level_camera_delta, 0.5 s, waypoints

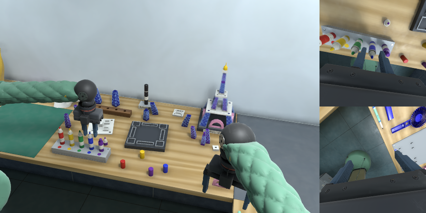R 209 718 623, 0 100 0, 88 0 -48, 110. L -269 853 1066, 0 100 0, 97 0 -23, 34. Base. Camera 1767, 2 55 83, 100 -3 0

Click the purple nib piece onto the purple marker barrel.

R500500500500500500500 L543488558500500500499 B500500500
